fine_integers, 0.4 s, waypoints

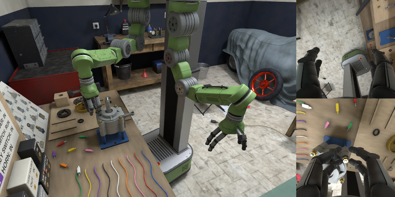R 544 111 162, -1 -1 -100, 6 -100 0, 16, tips 19 -16 147, 18 16 146, -18 16 146, -18 -16 147. L 114 573 70, 0 0 -100, 85 -53 0, 126, tips 18 74 147, 18 -74 147, -18 -74 147, -18 74 147. Base. Camera 693 832 645, -47 -71 -52, -83 55 -1
54400,11132,16228,31350,936,-109,1600,1854,-1606,14660,1842,1594,14630,-1842,1563,14640,-1842,-1565,14660,11419,57314,7006,-27420,-15300,-65,12610,1842,7399,14658,1842,-7407,14654,-1842,-7407,14654,-1842,7407,14654,0,0,0

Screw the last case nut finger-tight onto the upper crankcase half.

54208,11711,16243,30755,6587,-33,1594,1856,-1614,14659,1842,1601,14625,-1842,1551,14644,-1842,-1574,14671,11413,57243,7027,-27425,-15300,-57,12610,1842,7402,14657,1842,-7410,14652,-1842,-7410,14652,-1842,7410,14652,-17,-33,-7
